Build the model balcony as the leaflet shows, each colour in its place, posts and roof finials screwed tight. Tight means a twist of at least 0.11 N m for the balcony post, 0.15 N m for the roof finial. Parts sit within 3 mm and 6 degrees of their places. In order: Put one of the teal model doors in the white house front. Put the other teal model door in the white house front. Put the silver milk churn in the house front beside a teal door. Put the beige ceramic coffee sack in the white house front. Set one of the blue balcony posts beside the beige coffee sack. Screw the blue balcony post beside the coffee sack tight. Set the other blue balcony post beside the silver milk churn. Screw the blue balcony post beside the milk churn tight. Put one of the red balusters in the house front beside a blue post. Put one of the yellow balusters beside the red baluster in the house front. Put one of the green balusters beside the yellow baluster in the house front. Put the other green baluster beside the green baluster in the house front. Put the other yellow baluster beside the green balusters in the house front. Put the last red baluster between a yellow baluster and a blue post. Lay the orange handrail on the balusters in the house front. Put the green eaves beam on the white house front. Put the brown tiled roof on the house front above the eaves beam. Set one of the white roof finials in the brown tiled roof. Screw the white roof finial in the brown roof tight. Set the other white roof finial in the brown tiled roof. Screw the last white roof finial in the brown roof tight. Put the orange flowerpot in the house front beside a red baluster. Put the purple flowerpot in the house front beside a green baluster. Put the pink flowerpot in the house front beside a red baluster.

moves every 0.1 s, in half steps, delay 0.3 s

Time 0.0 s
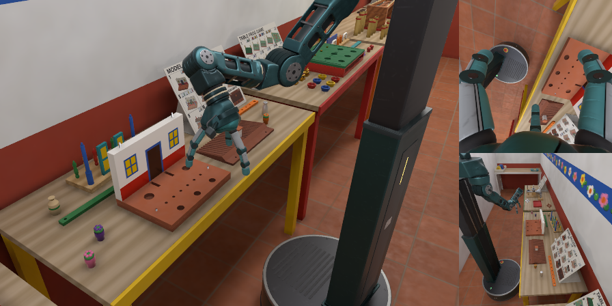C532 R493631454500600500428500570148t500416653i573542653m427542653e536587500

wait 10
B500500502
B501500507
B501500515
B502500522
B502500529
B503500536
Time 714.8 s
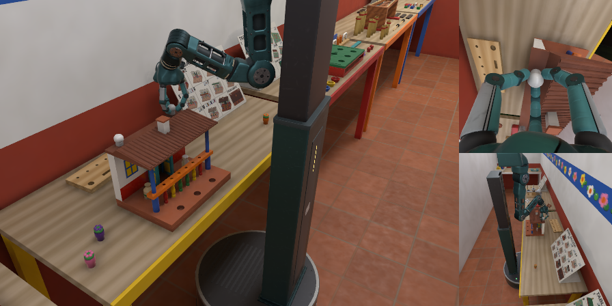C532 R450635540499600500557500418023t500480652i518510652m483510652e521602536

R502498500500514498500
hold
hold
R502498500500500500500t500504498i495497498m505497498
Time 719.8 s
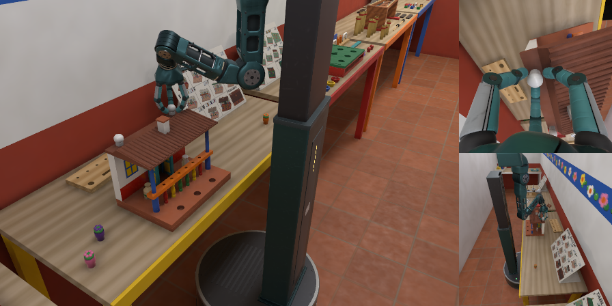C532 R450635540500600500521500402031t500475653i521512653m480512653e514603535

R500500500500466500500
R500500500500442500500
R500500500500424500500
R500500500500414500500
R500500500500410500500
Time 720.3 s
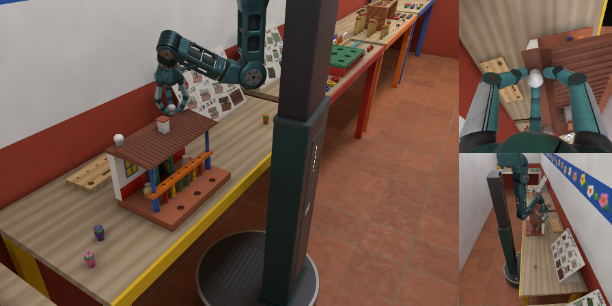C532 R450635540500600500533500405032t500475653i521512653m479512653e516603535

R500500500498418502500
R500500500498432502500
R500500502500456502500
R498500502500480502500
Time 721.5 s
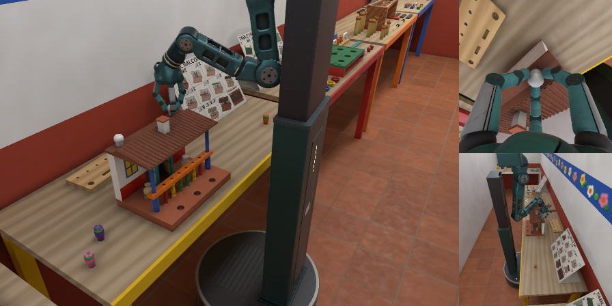C532 R450635540499600500597501475025t500479653i519511653m482510653e530601533

R500500500500544500500i491495496
R500500500500558500500
R500498500500566500500
R502498500502570500500i491495496
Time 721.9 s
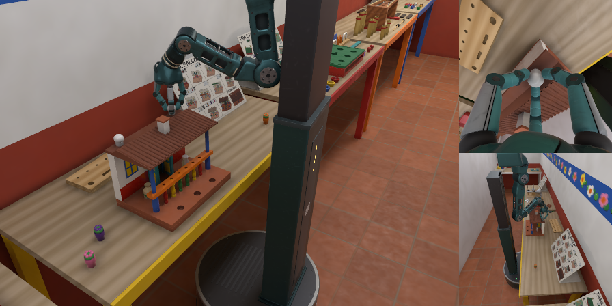C532 R450635540500600500592500462023t500480653i518510652m483510653e529601534

R500498500502570500500t500508497i490494496m510494495
R500498500500568500500t500509496i489493495m511494494
R502498500500562500500i490494496m510494495
R500498500500552498500t500508497i492495496m508495496
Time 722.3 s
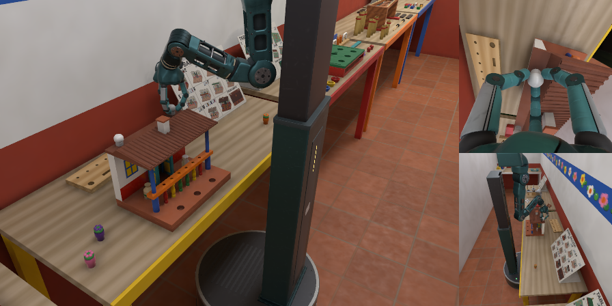C532 R450635540500600500568500426023t500480653i518510652m483510653e523602536

R500498500500534498500t500507497
R502498500500514500500
hold
hold
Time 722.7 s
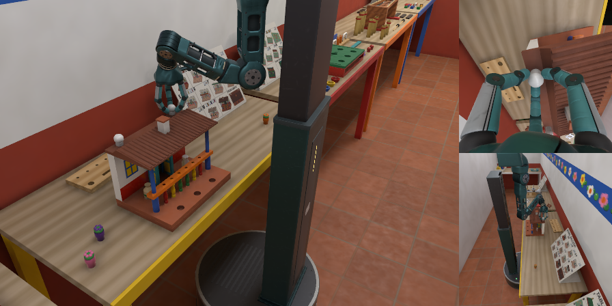C532 R450635540500600500524500403023t500480653i518510653m483510653e515603535

Rt500505498i494496497m506496497
Rt500502499i498499499m502499499
Rt500499500i501500500m499500500
Rt500499500i501501500
Rt500498500i502501500m499501500
R500500500t500498500i502501500m498501500
Rt500497500i502501500m497502500
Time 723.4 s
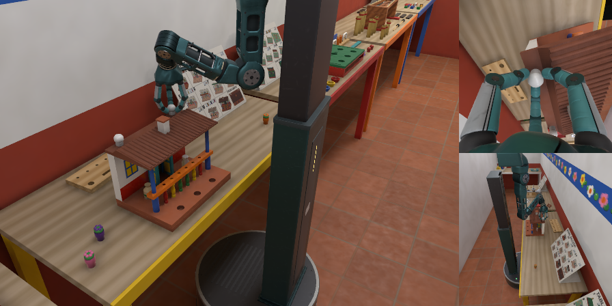C532 R450635540500600500521500402026t500479653i519511653m482511653e514603534

hold
hold
hold
R500500500500496500500
R500500500500478500500
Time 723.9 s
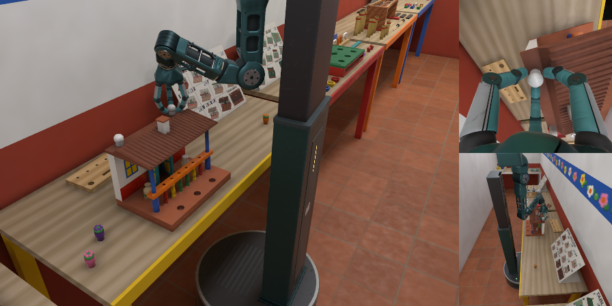C532 R450635540500600500521500402032t500475653i521512653m479512653e514603534

R502500500500454500500
R502500500500432500500
R502500500500416500500
R500500502500410500500
R500500500498412502500
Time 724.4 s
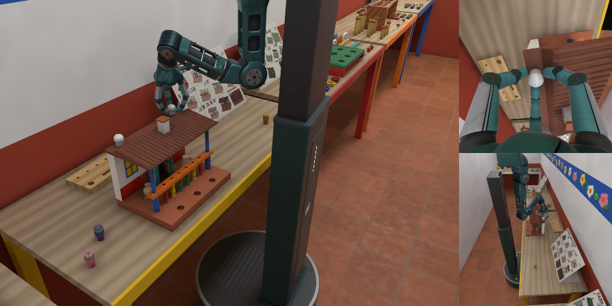C532 R450635540500600500533500405033t500475653i521512653m478513653e517603535

R500500500498426502500
R500500500500444502500
R498500500500468502500
hold
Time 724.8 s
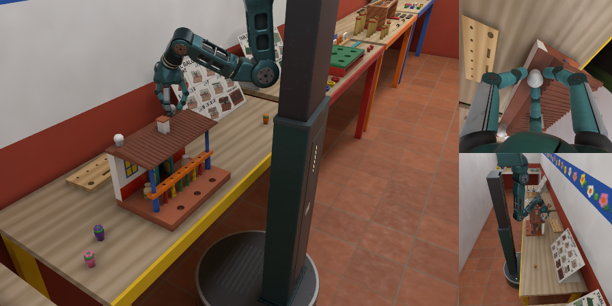C532 R451635540500600500586500449033t500475653i521512653m478513653e527601535

R500500500500498500500
Rt500504500i497498500m504498500
Rt500506500i495497500m506497500
Rt500506500
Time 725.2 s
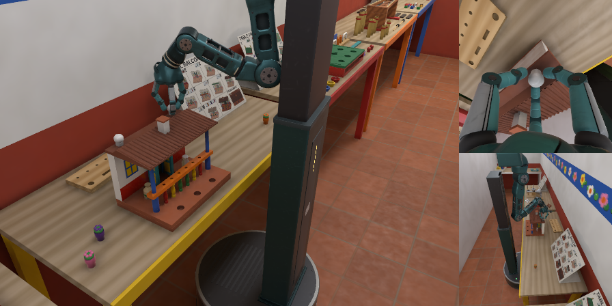C532 R450635540499600500597501474033t500475653i521512653m478513653e529601533

Rt500506499i499500499m506497499
Rt500503499i496498498m504498498
Rt500506497i492495496m508495496
R502500500500504500500t500507497i490494496m509495495
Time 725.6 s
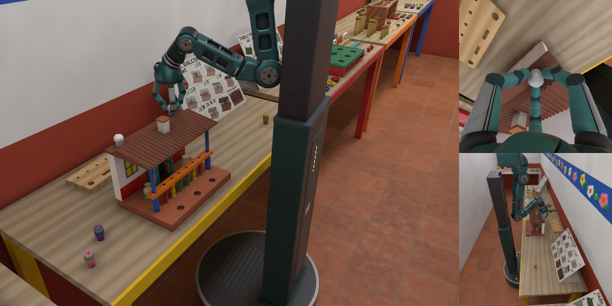C532 R450635540499600500597501475026t500479653i519511653m482511653e529601533

R502500500500518500500
R500500500500534498500
R500500500500552498500t500507497
R500498500500564500500
R500498500500568500500
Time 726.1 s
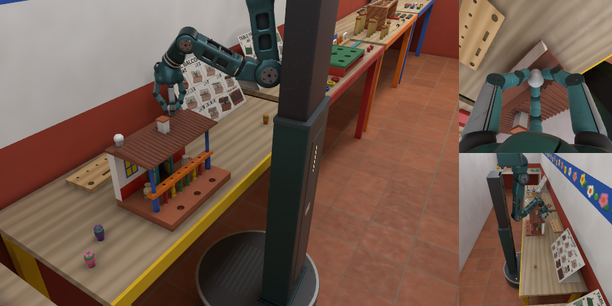C532 R450635540499600500595501469023t500480653i518510653m483510653e529601534

R500500500500568500500t500508496i490494495m510494495
R500500500500568500500t500507497i491495496m509495496
R500498500500568500500i492495496
R500498500500558500500i491495496m510495495
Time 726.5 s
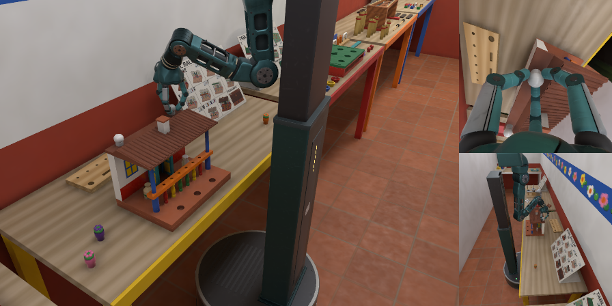C532 R450635540500600500572500431023t500480653i518510653m483510653e524602536

R500498500500544498500t500506498i492496497m508496497
R500498498500524498500t500502499i497498499m503499499
Rt500499500i501500500m499500500
Rt500499500i501501500m499501500
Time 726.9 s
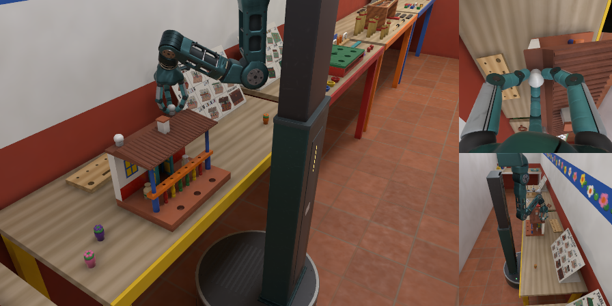C532 R450635540499600500531500405023t500480653i518510652m483510653e516603535

Rt500499500i502501500m498501500
R500500500t500498500m498501500
Rt500497500i503502500m497502500
Ri502501500
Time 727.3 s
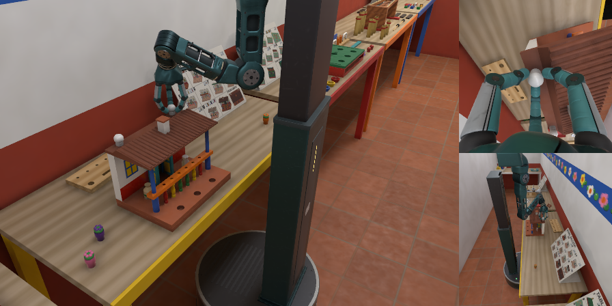C532 R450635540500600500521500402026t500479653i519511653m482511653e514603534

Rt500498499
hold
R500500500500496500500m500500499
R500500500500478500500
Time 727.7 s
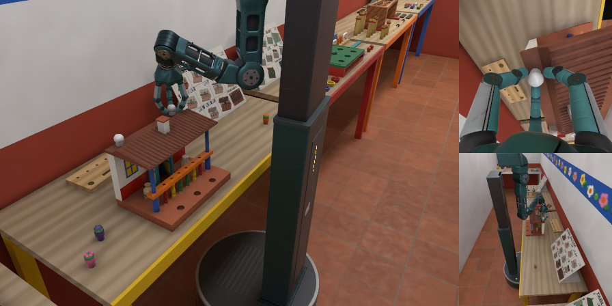C532 R450635540500600500521500402033t500475653i522513653m479512653e514603534

R502500500500454500500
R502500500500432500500
R502500500500418500500
R502500500500412502500
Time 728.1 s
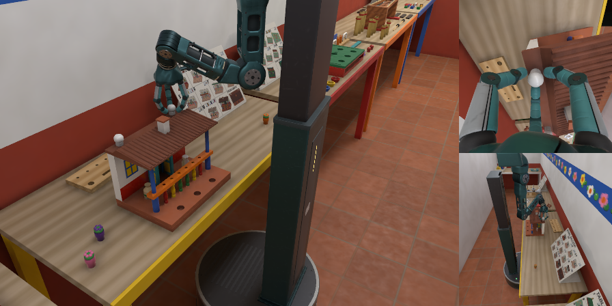C532 R450635540500600500533500406033t500475652i522513653m479512652e515603535

R500500500498412502500
R498500500498424502500
R498500502500442502500
R500500502500468502500
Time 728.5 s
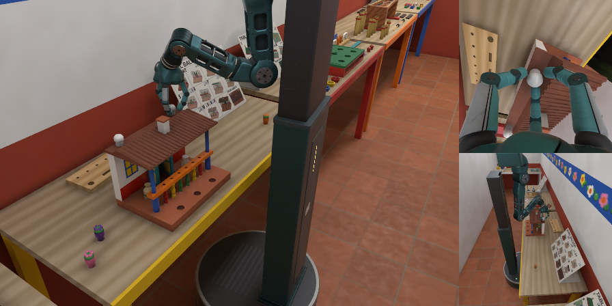C532 R451635540501600501576500436033t500475652i522513653m479512652e525602536

hold
R500500500
Rt500502500i496498499m502499500
Rt500504500i495497499m504498500
